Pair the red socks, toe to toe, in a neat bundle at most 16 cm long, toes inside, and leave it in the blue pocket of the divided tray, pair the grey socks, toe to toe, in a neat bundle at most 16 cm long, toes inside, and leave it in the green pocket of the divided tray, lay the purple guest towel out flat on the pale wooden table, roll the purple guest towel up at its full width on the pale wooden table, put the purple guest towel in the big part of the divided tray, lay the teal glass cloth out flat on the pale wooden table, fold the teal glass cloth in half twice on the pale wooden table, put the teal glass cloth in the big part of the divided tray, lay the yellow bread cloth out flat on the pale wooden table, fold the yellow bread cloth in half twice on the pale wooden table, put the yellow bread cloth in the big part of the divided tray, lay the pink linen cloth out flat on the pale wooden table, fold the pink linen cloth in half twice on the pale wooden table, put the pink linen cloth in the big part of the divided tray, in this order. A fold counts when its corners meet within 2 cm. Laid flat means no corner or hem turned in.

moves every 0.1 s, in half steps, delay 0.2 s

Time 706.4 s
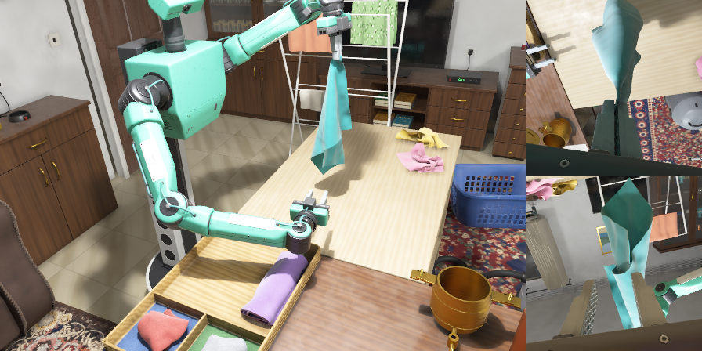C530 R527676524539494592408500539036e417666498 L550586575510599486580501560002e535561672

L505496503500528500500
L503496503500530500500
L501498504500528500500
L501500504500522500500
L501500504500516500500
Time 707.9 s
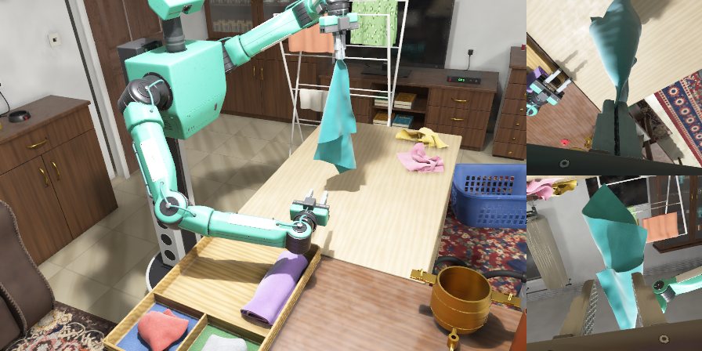C530 R527676524539494592408500539036e417666498 L552586576505599484596500528002e536564672

hold
hold
hold
hold
hold
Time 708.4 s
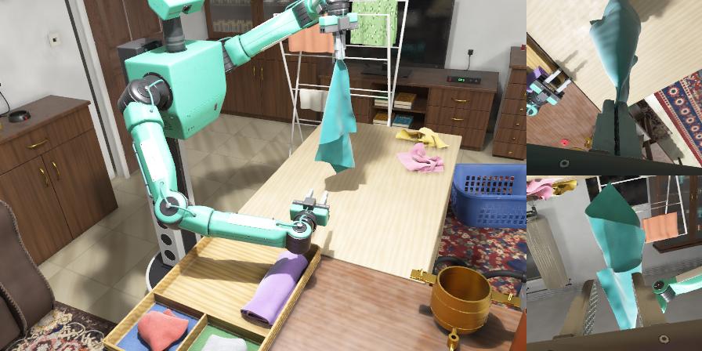C530 R527676524539494592408500539036e417666498 L552586576505599484596500528002e536564672

hold
hold
hold
hold
hold
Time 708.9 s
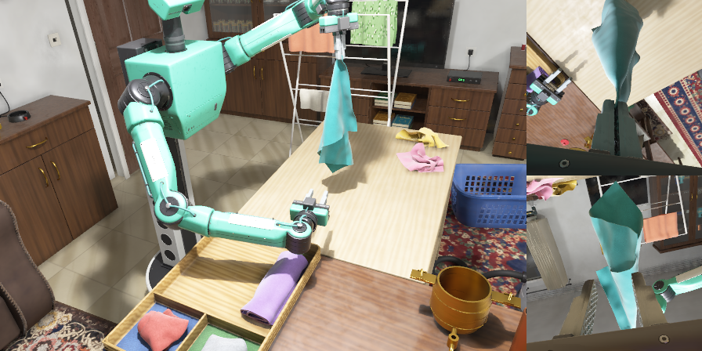C530 R527676524539494592408500539036e417666498 L552586576505599484596500528002e536564672

hold
hold
hold
hold
hold
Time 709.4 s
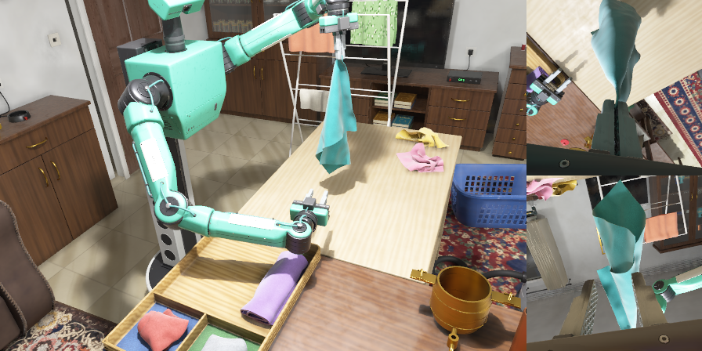C530 R527676524539494592408500539036e417666498 L552586576505599484596500528002e536564672

hold
hold
hold
hold
hold
